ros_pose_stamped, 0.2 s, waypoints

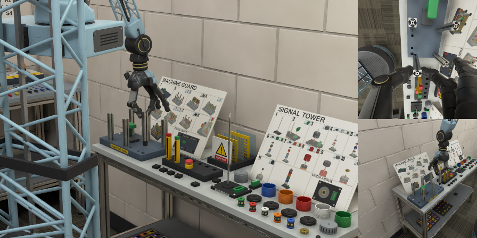R 701 146 200, 7 -4 -100, 93 -36 8, 13, tips 0 -20 175, 30 95 176, 0 17 177, -30 95 176. Camera -1179 -1018 802, 85 45 -28, 47 -88 0
pose: {position: {x: 0.7006, y: 0.1458, z: 0.1999}, orientation: {x: 0.825, y: 0.564, z: 0.018, w: 0.037}}
gripper: {position: 0.0133}
thumb: {thumb_x: 0.0000, thumb_y: -0.0200, thumb_z: 0.1747}
index: {index_x: 0.0303, index_y: 0.0951, index_z: 0.1765}
middle: {middle_x: 0.0000, middle_y: 0.0166, middle_z: 0.1766}
ring: {ring_x: -0.0303, ring_y: 0.0951, ring_z: 0.1764}

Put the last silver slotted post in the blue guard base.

pose: {position: {x: 0.6882, y: 0.1506, z: 0.1739}, orientation: {x: 0.825, y: 0.564, z: 0.018, w: 0.036}}
gripper: {position: 0.0000}
thumb: {thumb_x: 0.0000, thumb_y: 0.0017, thumb_z: 0.1652}
middle: {middle_x: 0.0000, middle_y: -0.0144, middle_z: 0.1606}
ring: {ring_x: -0.0303, ring_y: 0.0950, ring_z: 0.1765}
